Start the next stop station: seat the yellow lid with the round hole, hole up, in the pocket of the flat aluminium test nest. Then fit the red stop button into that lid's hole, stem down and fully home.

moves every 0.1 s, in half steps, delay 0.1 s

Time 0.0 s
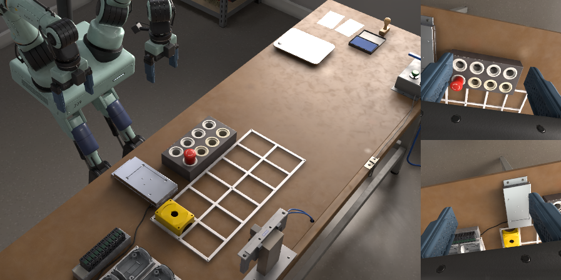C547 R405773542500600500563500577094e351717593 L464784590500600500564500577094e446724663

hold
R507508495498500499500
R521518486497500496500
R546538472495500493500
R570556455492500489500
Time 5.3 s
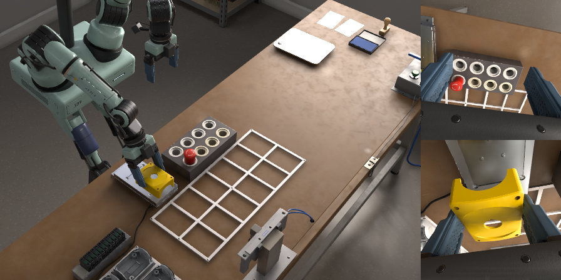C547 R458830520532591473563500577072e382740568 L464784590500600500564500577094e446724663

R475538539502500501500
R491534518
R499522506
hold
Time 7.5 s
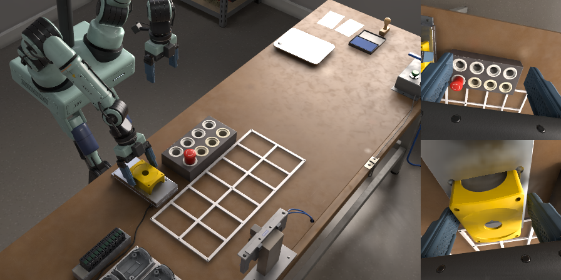C547 R451840529532591475563499578090e381737570 L464784590500600500564500577094e446724663

R497488501 L520530461496500495493
R490470506 L530548437495500493500
R483444507 L541564415493500492488
R482418504 L544574401492500489500
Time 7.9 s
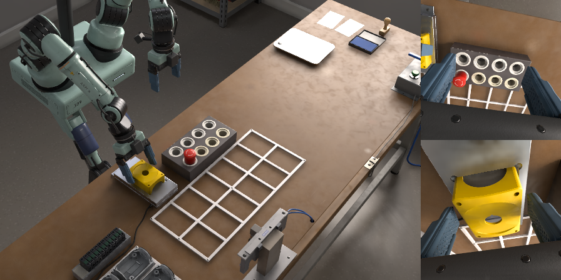C547 R450836530532591475563499578090e380736571 L468791582503600498564500577082e447727657

R475410483 L548578394490500488494
R456420450 L551578391488500487500
R434440419 L552578394488500487496
R420458398 L552576399490500488500
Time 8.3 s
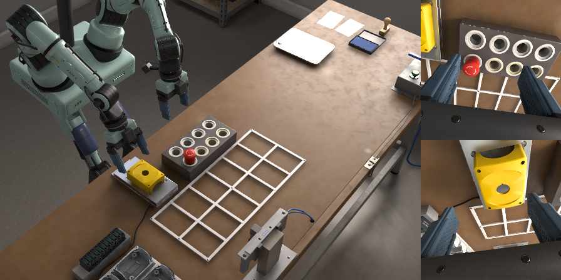C547 R444821525532591475563499578090e371730574 L477805563510599492564500577072e448741640

R411470389500500500503 L547576412491500491496
R405476382 L540576431493500492500
R406478385 L529568452
R416478396 L516552472497500496500
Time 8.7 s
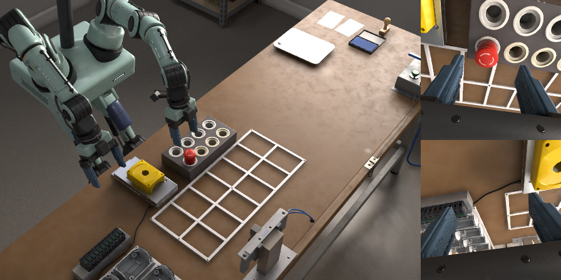C547 R428815504532591475563499578093e363731571 L485819548515598488564500577068e448763625

R433480416 L509532487
R455486443
R472492468 L504504497498500499503
R487498486
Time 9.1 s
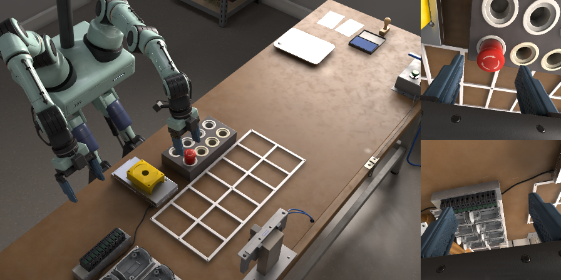C547 R416812490533591475563499578093e359736566 L487824545516598487564500577068e446774621

L500500500500500500496
hold
hold
hold
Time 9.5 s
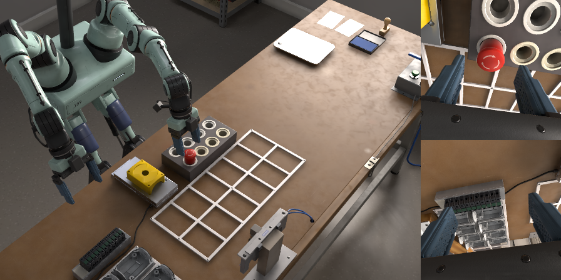C547 R415812489532591475563499578093e359736565 L487824545516598487564500577066e447774621

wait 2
L501512498500500500503
L504528497500500500494
L506546496
L509552496500500500491
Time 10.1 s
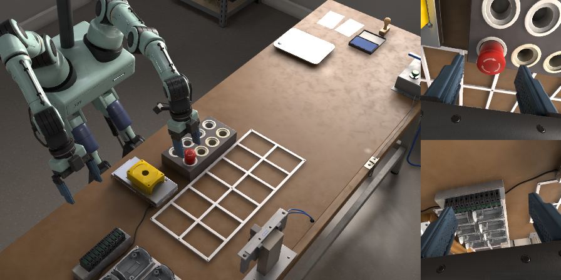C547 R415812489532591475563499578093e359736565 L487827545516598487564500577060e447775621

L507544495
L505530494e493546492
L502516496e493538492
L501508498500500500460e493526496
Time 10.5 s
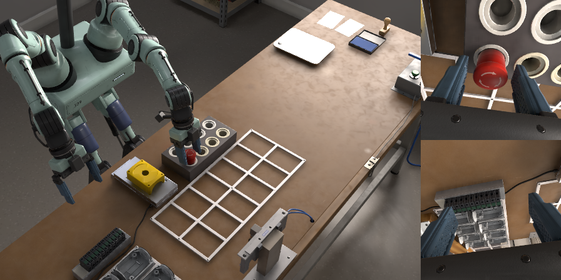C547 R415812489532591475563499578093e359736565 L488834544516598487564500577058e447782619

L500506500500500500460e498508499
L500504500500500500490e504494502
L500504500500500500490
L500504500500500500490
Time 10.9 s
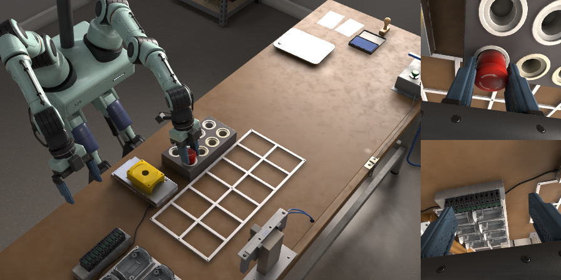C547 R415812489532591475563499578093e359736565 L488835544516598487564500577039e446784619

hold
hold
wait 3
L501484503e498498499
L499460502e496482503
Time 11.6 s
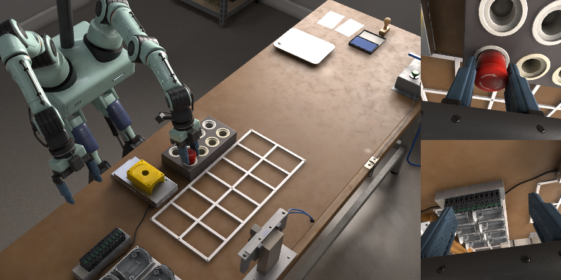C547 R415812489532591475563499578093e359736565 L488835544516598487564500577039e446783619

L493428496497500496500e494460504
L484416487495500493500e486452502
L467438481495500493500e483434507
L455470479495500493500e483428511
